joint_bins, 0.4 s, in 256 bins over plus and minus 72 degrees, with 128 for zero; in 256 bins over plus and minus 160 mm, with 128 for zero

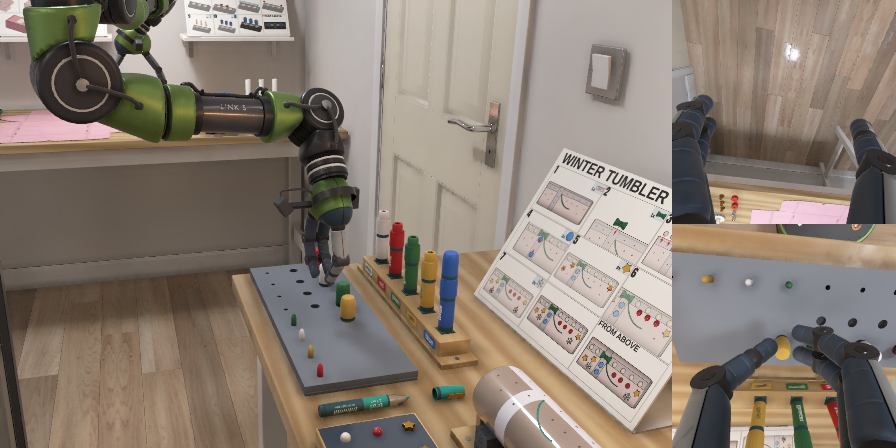R joints -6 -5 89 -37 -86 -86, 425 -240 90, -2 5 -100, -9 99 5, 13, tips 0 -15 144, 12 16 146, -12 15 146. L joints 65 32 64 -38 -110 -74, 253 741 238, 0 0 -100, -100 0 0, 126, tips 0 75 145, 12 -74 147, -12 -74 147. Torso joints 842. Base. Camera 72 -1178 519, 34 88 -33, 93 -36 2

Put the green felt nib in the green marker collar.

125 119 131 128 144 117 34 128 128 128 128 128 128 128 128 128 128 128 128 128 128 128 255 128 128 128 128 128 128 128 128 128 128 128 128 128
